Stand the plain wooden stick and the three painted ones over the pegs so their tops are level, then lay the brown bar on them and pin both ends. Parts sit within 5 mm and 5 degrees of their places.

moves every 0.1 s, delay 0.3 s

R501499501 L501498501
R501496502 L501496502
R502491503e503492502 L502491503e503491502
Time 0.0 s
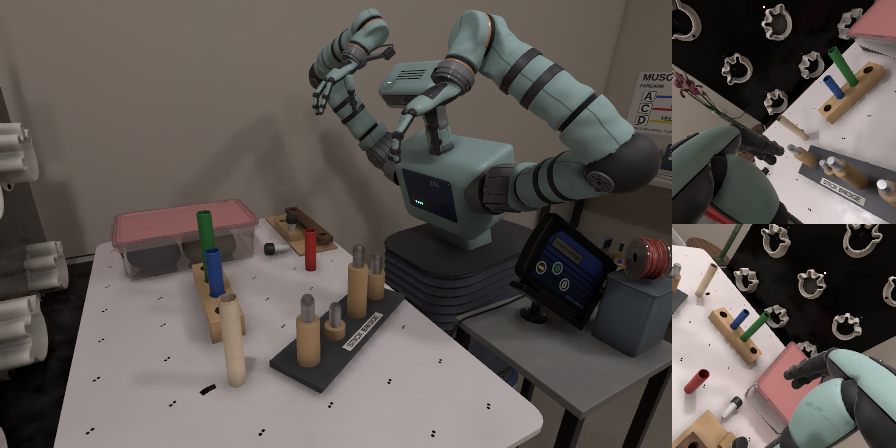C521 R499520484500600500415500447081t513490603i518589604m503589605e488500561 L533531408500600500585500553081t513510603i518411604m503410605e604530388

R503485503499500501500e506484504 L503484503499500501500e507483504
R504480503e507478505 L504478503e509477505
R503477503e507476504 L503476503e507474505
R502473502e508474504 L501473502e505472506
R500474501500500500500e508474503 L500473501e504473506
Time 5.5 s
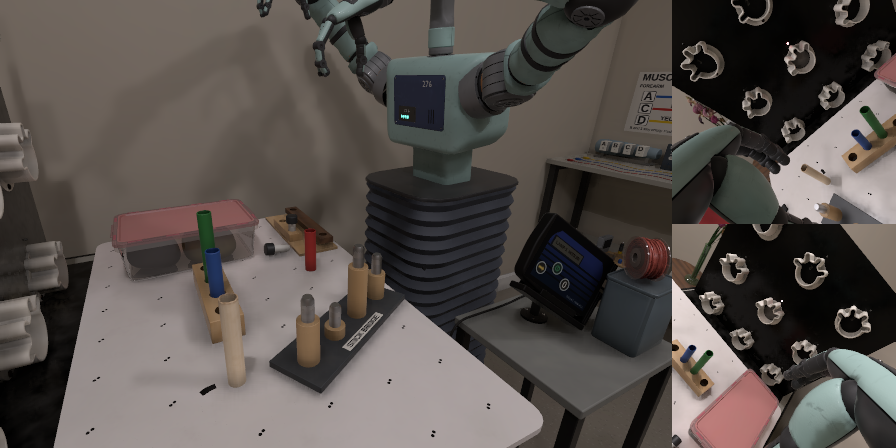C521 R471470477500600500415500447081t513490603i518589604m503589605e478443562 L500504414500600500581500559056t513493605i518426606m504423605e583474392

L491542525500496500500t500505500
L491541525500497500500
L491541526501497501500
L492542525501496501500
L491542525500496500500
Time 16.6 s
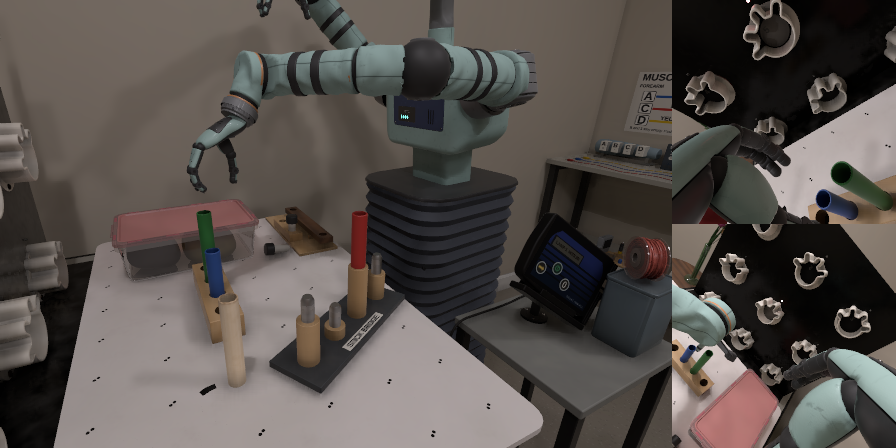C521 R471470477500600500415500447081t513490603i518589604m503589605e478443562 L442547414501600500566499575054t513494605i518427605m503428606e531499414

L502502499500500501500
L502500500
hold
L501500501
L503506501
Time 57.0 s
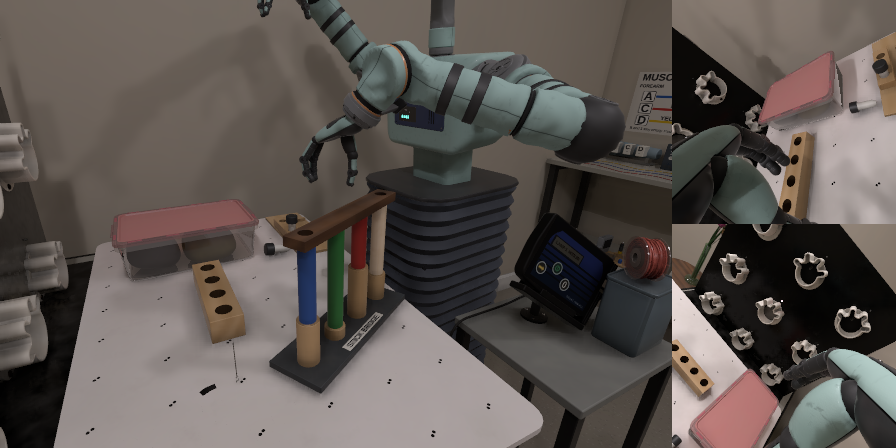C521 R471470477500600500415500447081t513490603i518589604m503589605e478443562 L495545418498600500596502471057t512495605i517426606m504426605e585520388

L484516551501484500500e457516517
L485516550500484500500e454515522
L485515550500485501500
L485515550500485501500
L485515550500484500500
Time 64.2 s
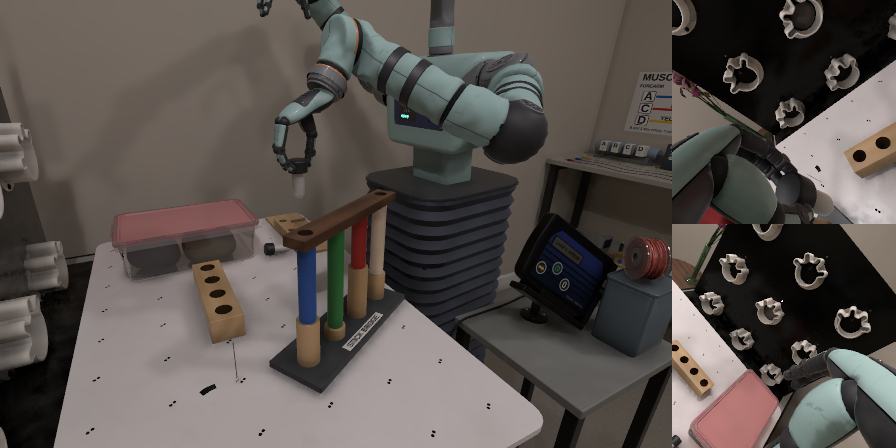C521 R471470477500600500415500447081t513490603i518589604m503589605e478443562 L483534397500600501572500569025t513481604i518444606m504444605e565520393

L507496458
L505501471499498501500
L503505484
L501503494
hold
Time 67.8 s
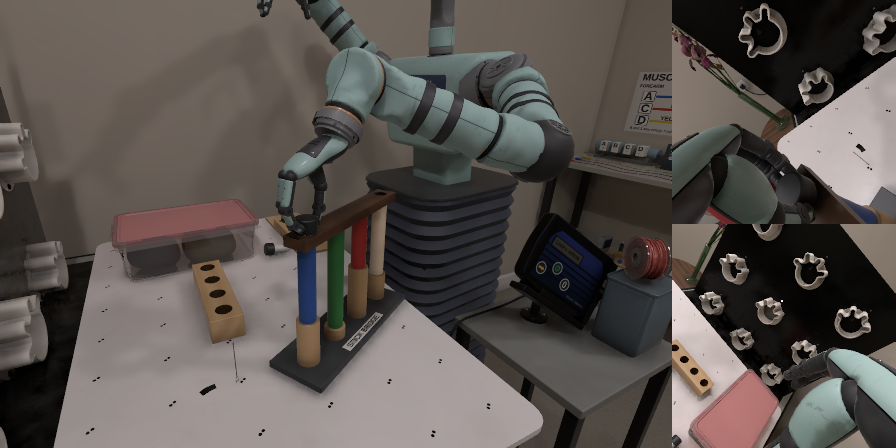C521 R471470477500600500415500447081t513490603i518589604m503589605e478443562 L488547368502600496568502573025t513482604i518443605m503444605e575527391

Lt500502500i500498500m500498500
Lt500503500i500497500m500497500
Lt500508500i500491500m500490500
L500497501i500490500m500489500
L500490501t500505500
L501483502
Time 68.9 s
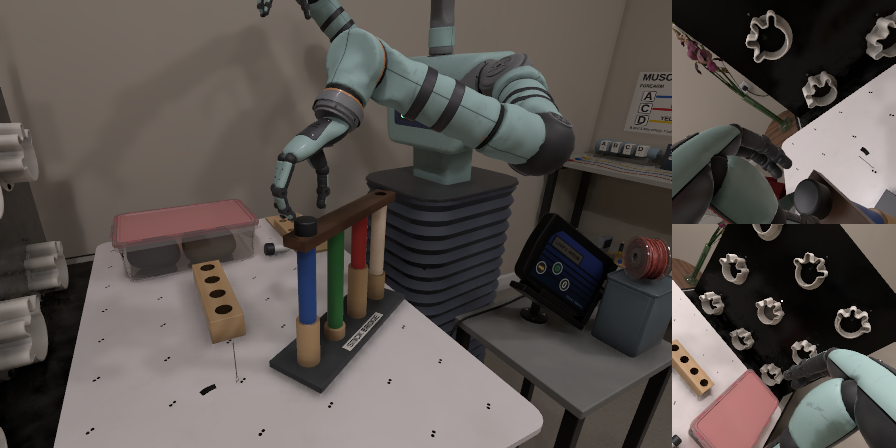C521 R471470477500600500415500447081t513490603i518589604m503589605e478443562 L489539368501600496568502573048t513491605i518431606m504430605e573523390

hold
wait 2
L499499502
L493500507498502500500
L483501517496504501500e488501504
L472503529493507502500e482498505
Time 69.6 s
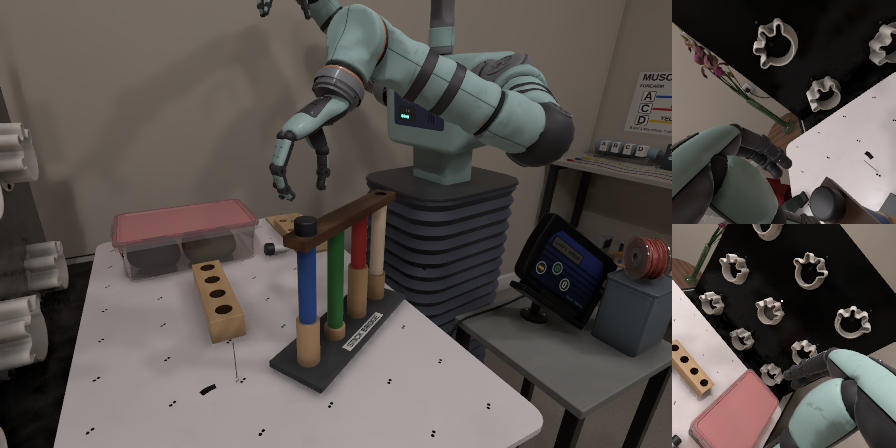C521 R471470477500600500415500447081t513490603i518589604m503589605e478443562 L488535368502600496568502573048t513491605i518431606m504430605e572521390

L462505541490511504500e477496507
L454506554488515505500e471495510
L450507568486519506500e467492513
L451509581484524508500e465488516
L456511593483530509500e463486520
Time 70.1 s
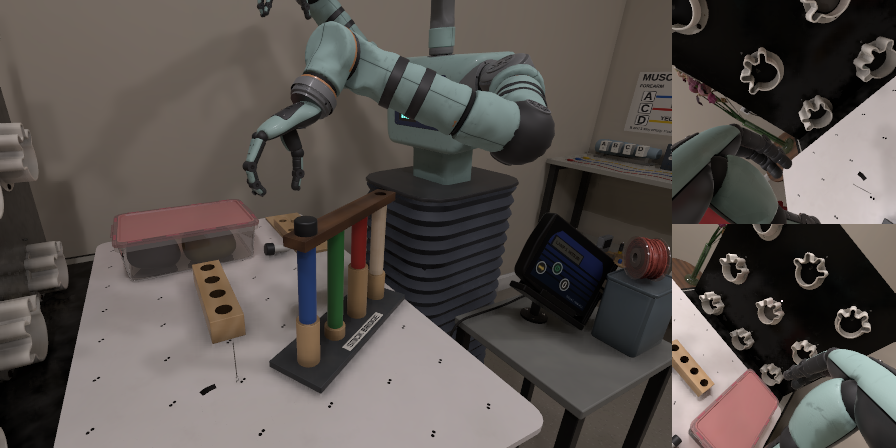C521 R471470477500600500415500447081t513490603i518589604m503589605e478443562 L473538382497599483577513562049t513491605i518430606m504430605e561519393

L465516601482534508500e463484523
L478524604482537507500e465481525
L494531601482540504500e468478526
L509538592482541501500e471477527
L522543576482539498500e476477525
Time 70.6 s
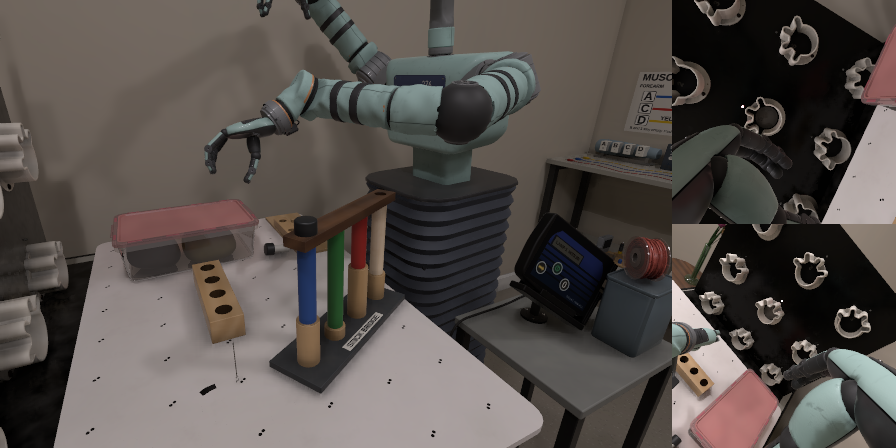C521 R471470477500600500415500447081t513490603i518589604m503589605e478443562 L447545429469587461593536507049t513491605i518430606m504430605e541510405

L531545558483537495500e479477526
L536545540484533492500e483478524
L536540523485527491500e487480521
L533533510487522491500e490482519
L526524503490516492500e493485515
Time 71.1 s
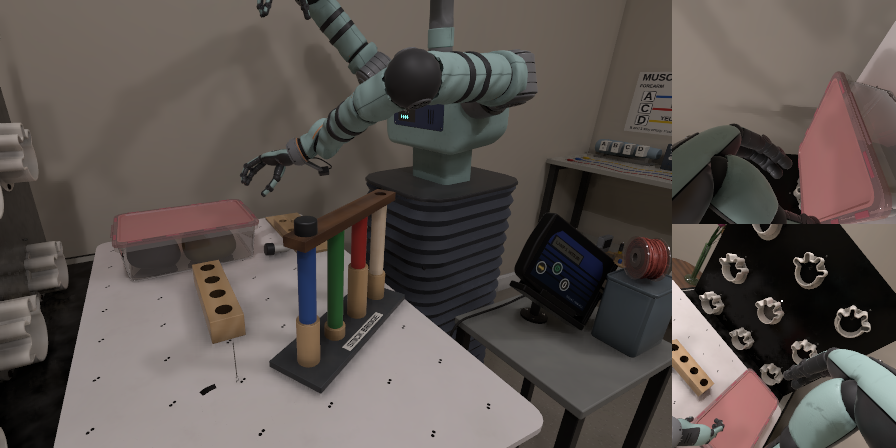C521 R471470477500600500415500447081t513490603i518589604m503589605e478443562 L454568471443575465571523433049t513491605i518430606m504430605e528498418

L517515499494510494500e496492509
L509507499497504497500e498497504
Le499499502
hold
L501498500
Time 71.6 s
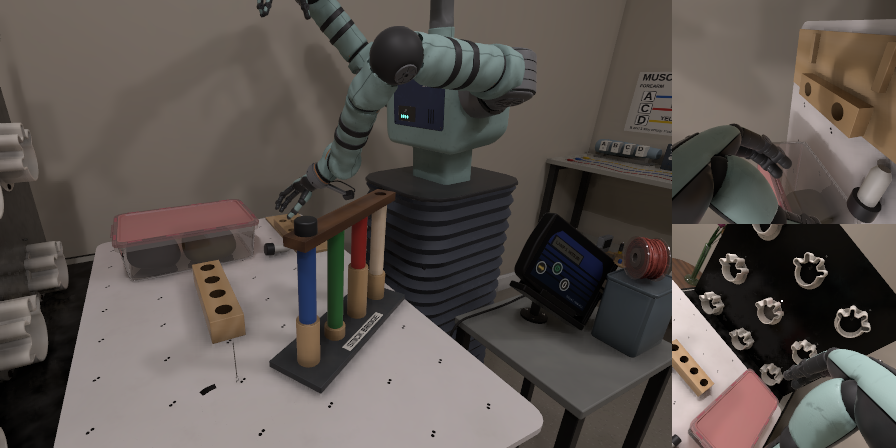C521 R471470477500600500415500447081t513490603i518589604m503589605e478443562 L467583475443576469548500412049t513491605i518430606m504430605e524493425

hold
hold
hold
L501499499
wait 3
L497507498
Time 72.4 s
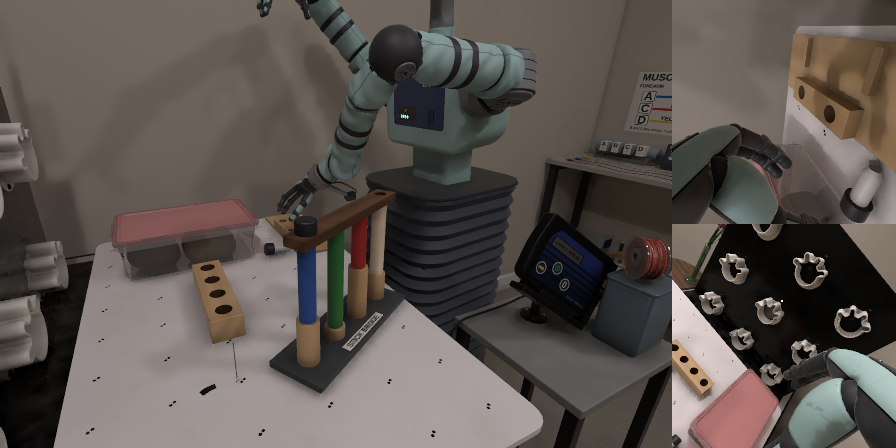C521 R471470477500600500415500447081t513490603i518589604m503589605e478443562 L468583475443576469548500412049t513491605i518430606m504430605e524492425

L492517496
L487525493
L483530491500500501500e498532502
L484530492e498531505
L487526492
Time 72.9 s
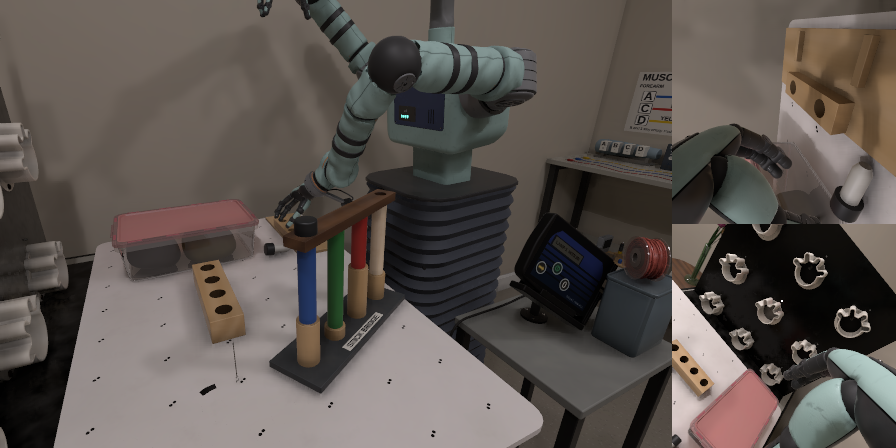C521 R471470477500600500415500447081t513490603i518589604m503589605e478443562 L464590473443576469548500412049t513491605i518430606m504430605e524500424

L490519494
L494512496
L497505498
hold
L501499501
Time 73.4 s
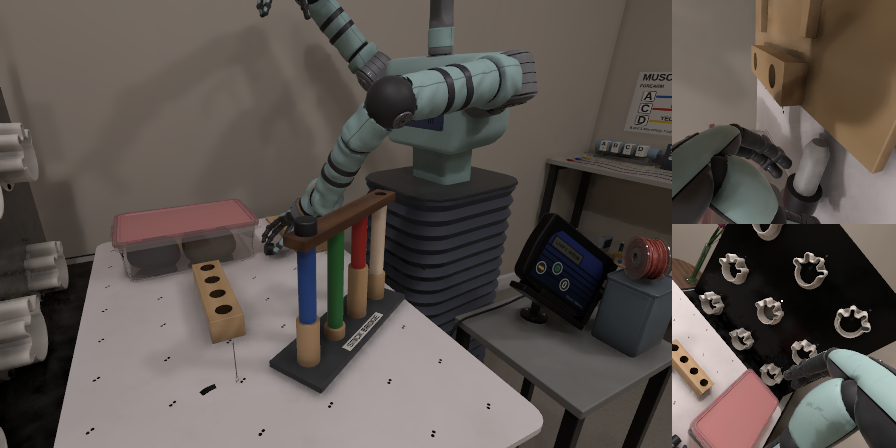C521 R471470477500600500415500447081t513490603i518589604m503589605e478443562 L457604469443576469548500412049t513491605i518430606m504430605e524513426

hold
Lt500496500i500502500m500503500
Lt500491500i500508500m500509500
Lt500487500i500511500m500512500
Lt500488500i500512500m500512500
Lt500490500i500507500m500505500
Lt500500499i500502499m500501499
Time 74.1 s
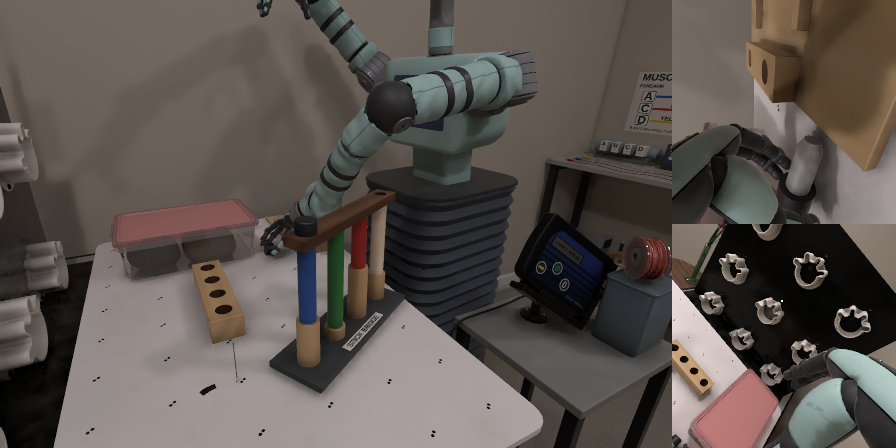C521 R471470477500600500415500447081t513490603i518589604m503589605e478443562 L456604469443576469548500412038t513486605i518435606m504436605e524514426

Lt500495498i499504498m500502498
Lt500490497i499507498m500504498
L502496500t501486497i500508498m500504499
L505488502
L510478505500499500500m500504499
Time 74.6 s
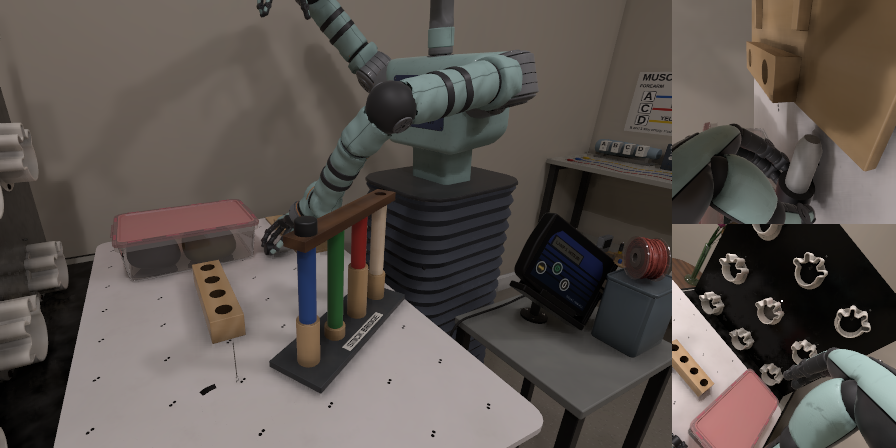C521 R471470477500600500415500447081t513490603i518589604m503589605e478443562 L456604469443576469548500412028t513482605i518442605m504441605e524514426

L518471510500493500500
L525471512500487500500e495474507
L529481513500481500500e495488509
L530493511500476500500e494506513
L528498507499474500500
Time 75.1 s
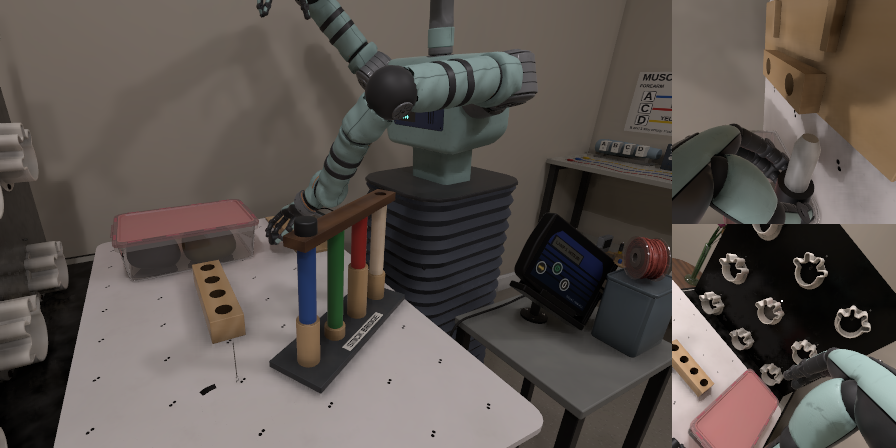C521 R471470477500600500415500447081t513490603i518589604m503589605e478443562 L462595472445576465554500416026t513481604i518442605m503441605e523503426

L526499503499474500500
L525500497500474500500e499522506
L524500491500473500500e501522504
L522499486499473500500e502520502
L520499483499474500500e503517500
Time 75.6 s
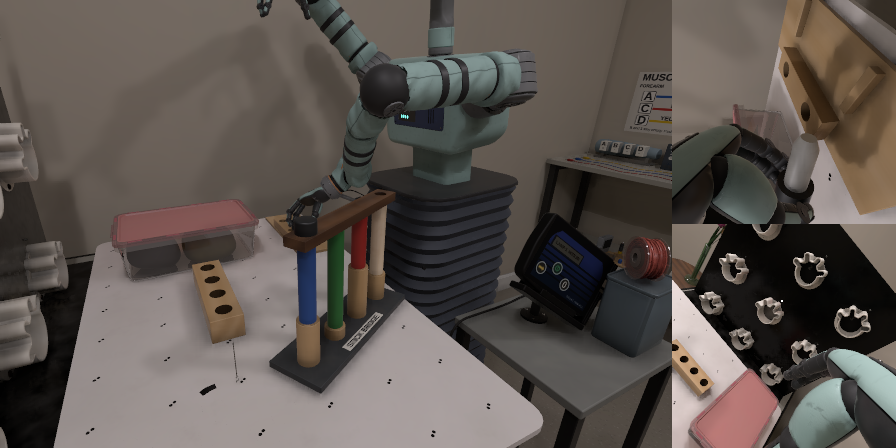C521 R471470478500600500415500447081t513490603i518589604m503589605e478443562 L476592475463576447583500444026t513480604i518442605m503441605e521508430

L519500480499474500500e504515498
L518500477499474500500e504511496
L517500475500473500500e504507496
L516500474500473500500e503502495
L515499473499474500500
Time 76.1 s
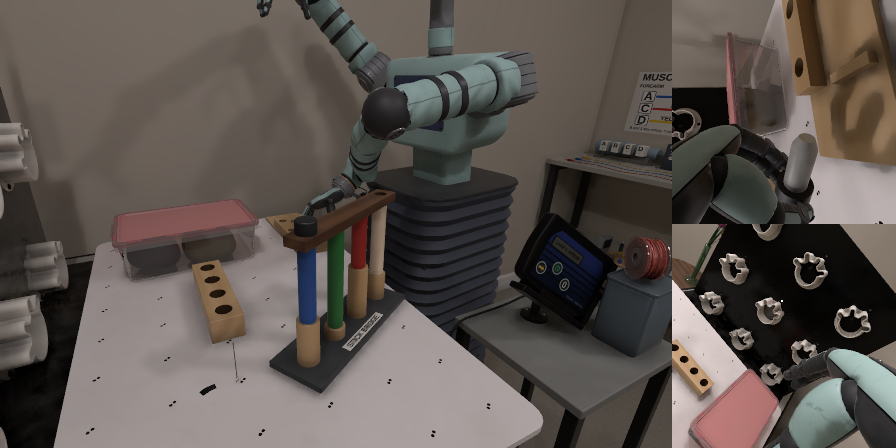C521 R471470477500600500415500447081t513490603i518589604m503589605e478443562 L489592466497576435600500495026t513480604i518442605m503442605e523519430

L514501473499474500500
L512507475499476500500
L509514478500479500500
L506518486500487500500
L503518495
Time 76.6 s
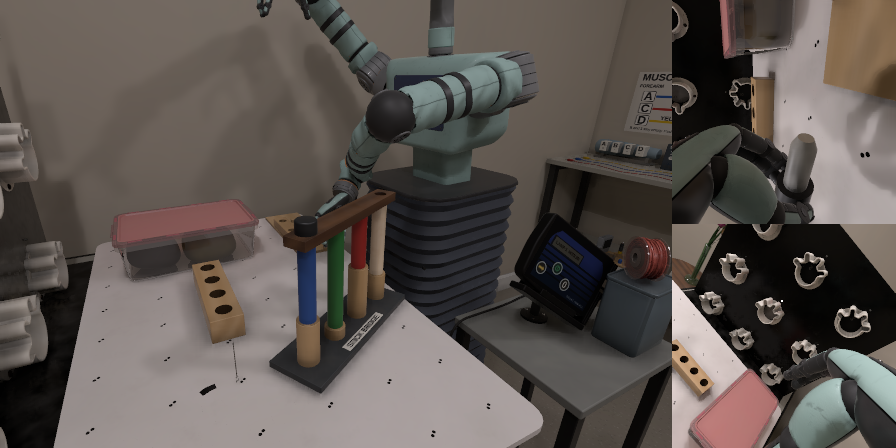C521 R471470477500600500415500447081t513490603i518589604m503589605e478443562 L498593453525576440592500538026t513480604i518442605m503442605e524518427

L501515500
L501511501
L501505501
L501500500
hold
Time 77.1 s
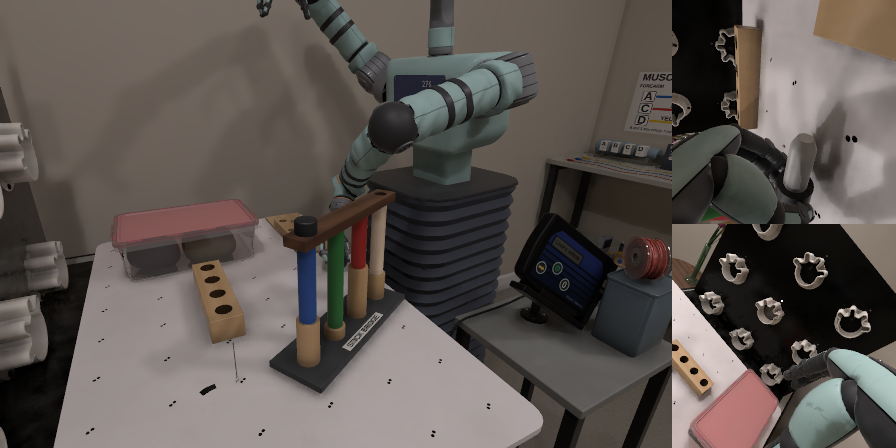C521 R471470477500600500415500447081t513490603i518589604m503589605e478443562 L501603447537576446583500556026t513480604i518442605m503442605e526524428

hold
L501499500t500491498i499506499m500503499
Lt500497500i500502500m500501500
Lt500501500i500499500m500499500
Lt500501500i500499500m500499500
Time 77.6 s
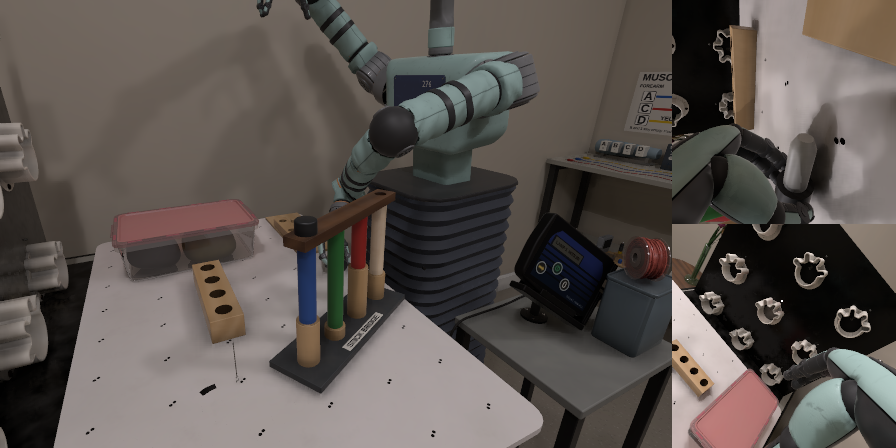C521 R471470477500600500415500447081t513490603i518589604m503589605e478443562 L501604447536576446583500556026t513481604i518442605m503442605e526525428

Lt500502500i500498500m500498500
Lt500502500i500498500m500497500
Lt500505500i500494500m500494500
Lt500510500i500489500m500489500
Lt500511500i500488500m500489500
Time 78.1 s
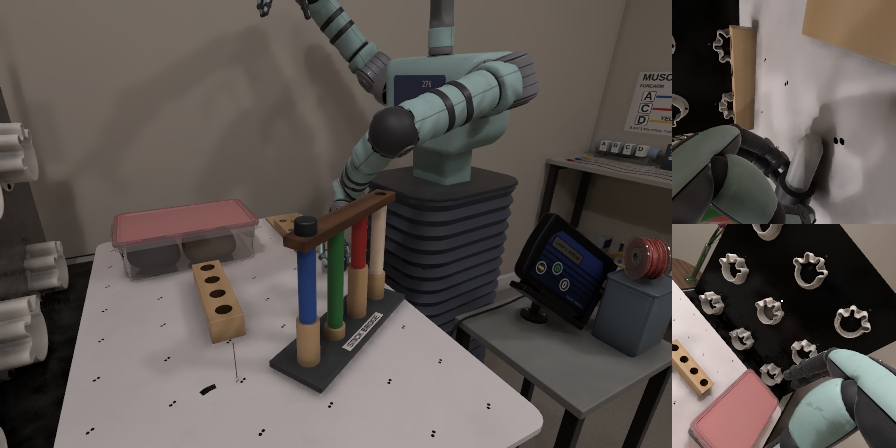C521 R471470477500600500415500447081t513490603i518589604m503589605e478443562 L501604447536576446583500556031t513483605i518440606m503439605e526525428

Li499492500
hold
hold
L501498500501500501500
L501498500505500504500
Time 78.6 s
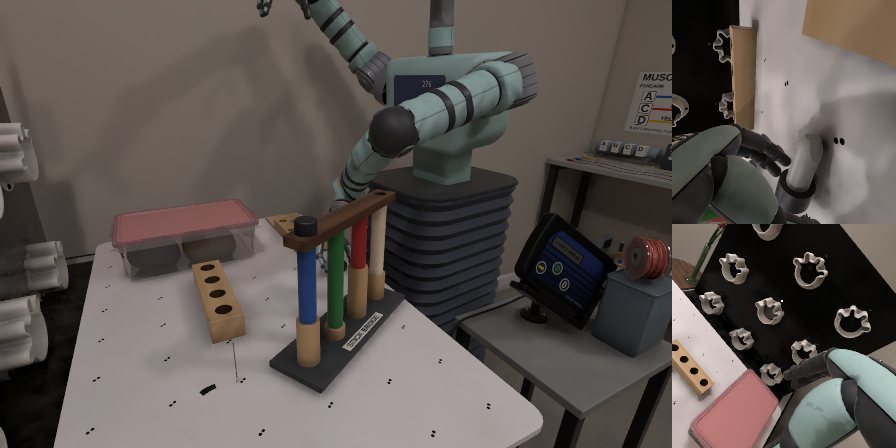C521 R471470477500600500415500447081t513490603i518589604m503589605e478443562 L501604447536576446583500556055t513495605i518427606m503427605e526525428

L502498499510500507500e513502479
L503497498516500510500
L503497496520500513500
L503498496522500514500
L503498497523500515500
L503498497523500515500
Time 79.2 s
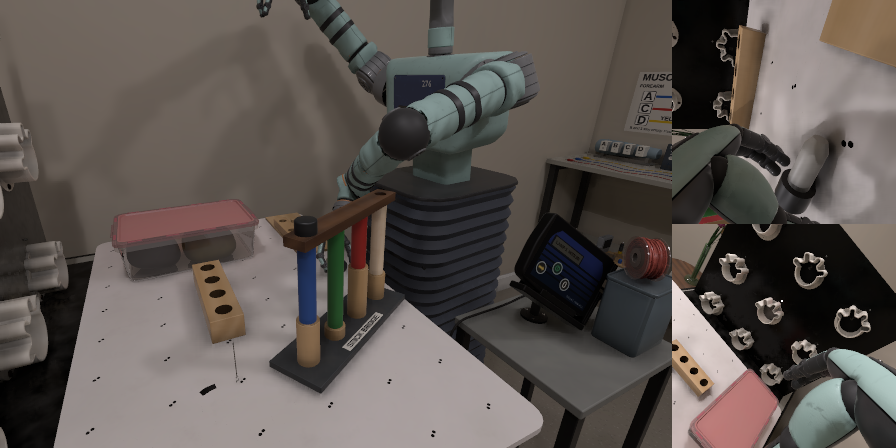C521 R471470478500600500415500447081t513490603i518589604m503589605e478443562 L501604447526589462583500556056t513495605i517427606m503427605e534525415

L503498497523500515500
L503498497522500514500e535498475
L502498498520501513500
L502499498516501510500
L502499499511500507500
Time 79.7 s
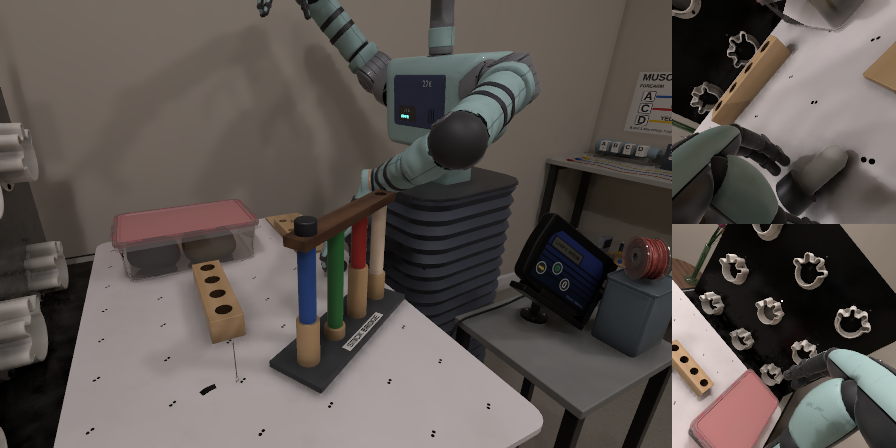C521 R471470477500600500415500447081t513490603i518589604m503589605e478443562 L501604446498600503583500556056t513495605i517427606m503426605e554524399

L501499500506500504500
hold
hold
hold
hold
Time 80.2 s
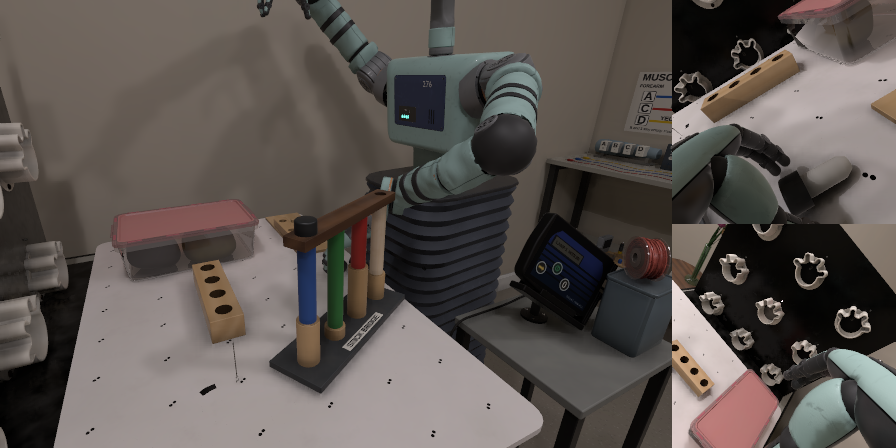C521 R471470477500600500415500447081t513490603i518589604m503589605e478443562 L501603446484596524583500555056t513495605i517427606m503426605e563525394

Lt500498500i500501500m500503500
Lt500492500i500507500m500508500
Lt500489500i500511500m500512500
Lt500489500i500511500m500512500
Lt500490500i500512500m500512500
Lt500490500i500509500m500505500
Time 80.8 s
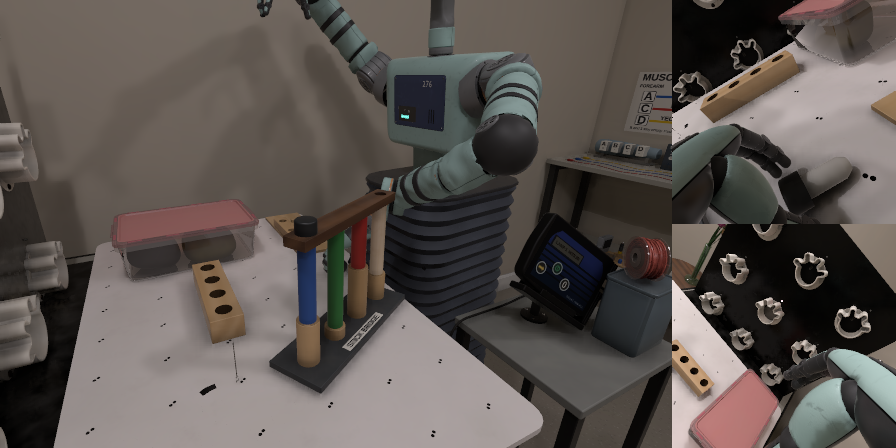C521 R471470477500600500415500447081t513490603i518589604m503589605e478443562 L501603446484596524583500555047t513491605i517431606m503432605e563525394

Lt500496500i500507500m500503500
Lt500498499i500503499
Lt500493498i500506498m501504499
Lt501487496i500508497m501504498
L501497501t501486497
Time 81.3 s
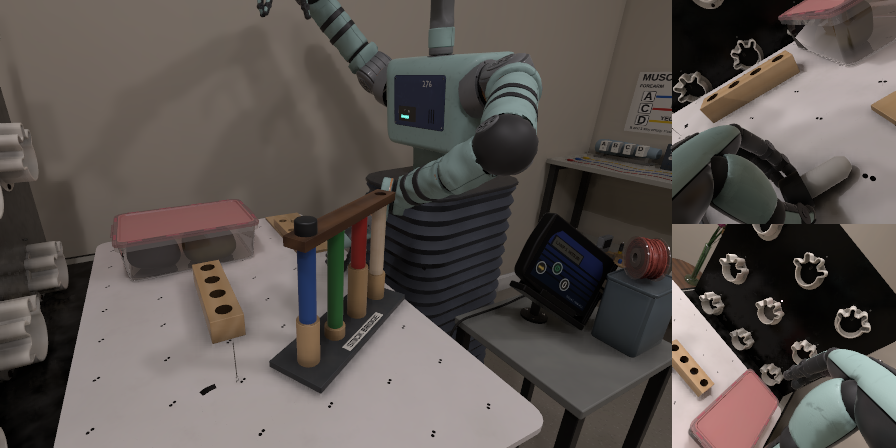C521 R471470477500600500415500447081t513490603i518589604m503589605e478443562 L501603446484596524583500555028t513483605i518443606m503442606e563525394

L501487501t501486497i500509498m500505498
L500475500e499483496
L500463500497499498500e493472496
L501453500494498495500m500505499e488464499
L501449499489497490500e479456504
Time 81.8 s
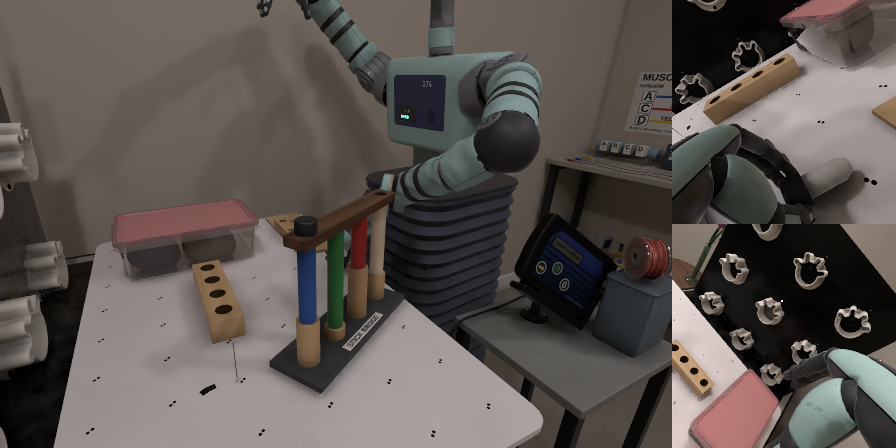C521 R471470477500600500415500447081t513490603i518589604m503589605e478443562 L501600446484596524583500556026t513482604i518443605m504443605e563524394

L501448498484496485500e469450513
L502449498481495483500e466445519
L502448497480495483500e468442526
L502449497480495482500
L503450496480495482500
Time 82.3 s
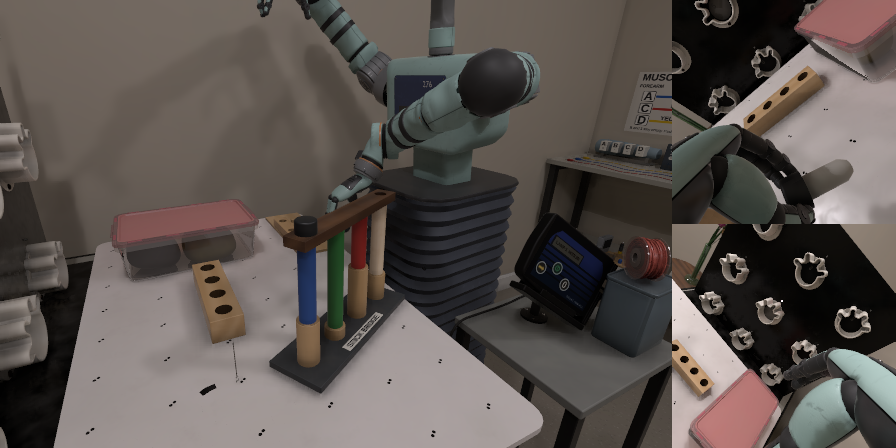C521 R471470477500600500415500447081t513490603i518589604m503589605e478443562 L502575444500600505580497560026t513482604i518444606m503443605e555503395

L504451494480495482500
L504455492481495482500
L506460489481495482500
L509466484480495483500
L514478474480495483500e496482521
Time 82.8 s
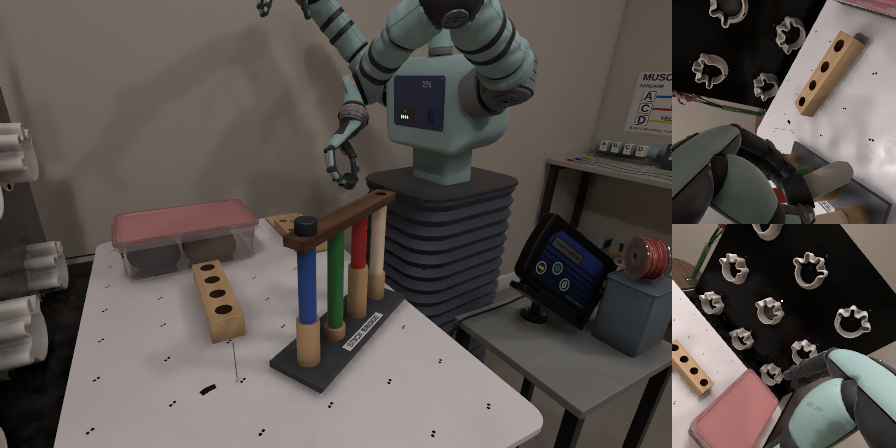C521 R471470477500600500415500447081t513490603i518589604m503589605e478443562 L505546439536588469572495570026t513482604i518444606m503443605e541468415

L518488467481495483500e496493513
L519490464481495484500t502486497e496495511
L518490467483495485500
L513496477488497490500
L507504488493499494500
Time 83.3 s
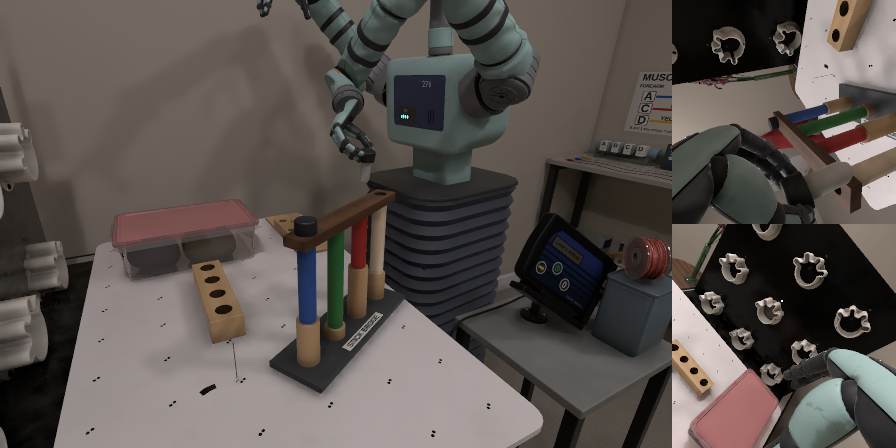C521 R471470477500600500415500447081t513490603i518589604m503589605e478443562 L514534424564556448563499577026t513482604i518444606m503443605e539458425

L503504495
L501501499499500499500
hold
hold
L502499500502500503500
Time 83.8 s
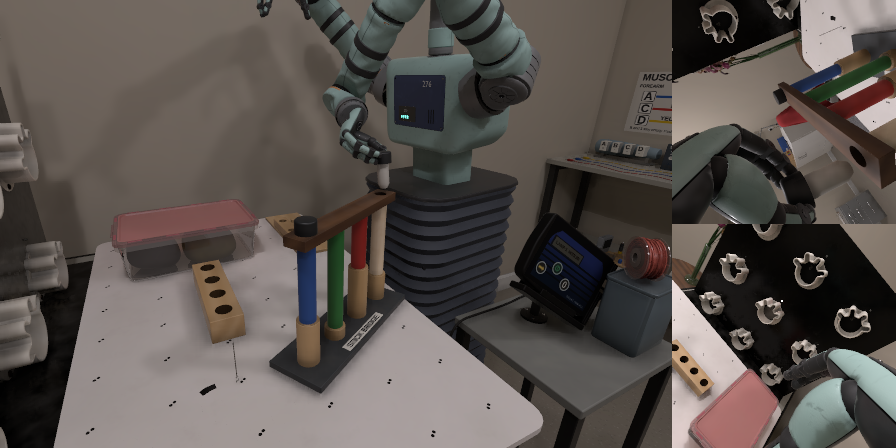C521 R471470477500600500415500447081t513490603i518589604m503589605e478443562 L518534417571543444561501579026t514482604i518444606m503443605e537458427

L502500500503500506500
L501500499504500506500
L501501499504500505500
L501505500503500504500
L501509500e497510493
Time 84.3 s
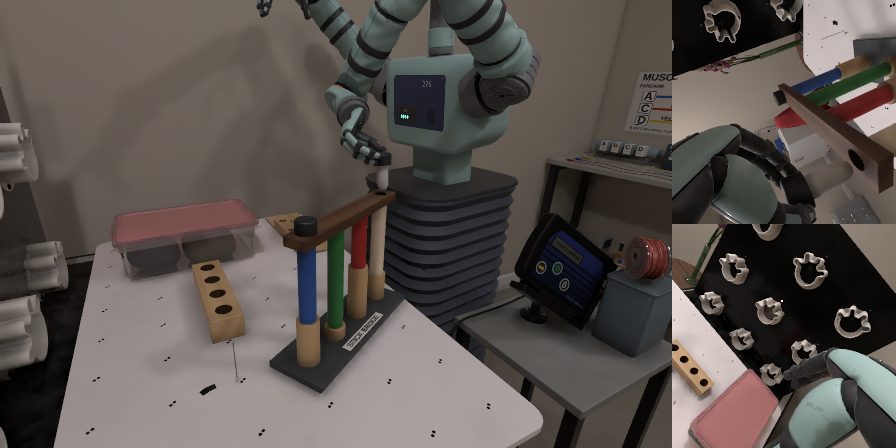C521 R471470477500600500415500447081t513490603i518589604m503589605e478443562 L518535417569548446561502579026t514482604i518444606m503444605e539458426

L501514500e493514495
L501517500e491515498
L501517501e491514499
L501514501e492513499
L502508500
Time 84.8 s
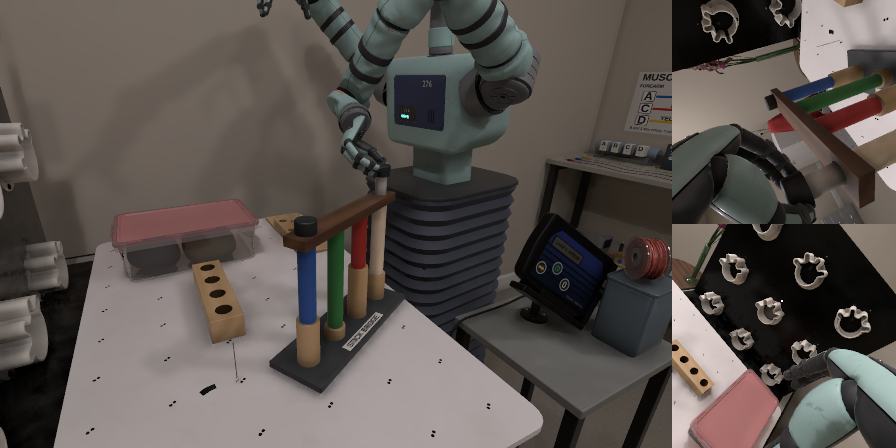C521 R471470477500600500415500447081t513490603i518589604m503589605e478443562 L518542416567553447561502579026t514482604i518444606m503444605e538463422

L502501500
hold
hold
L501500501t501490498i499506498m500504499
L501502501t500496500i500502500m500501500
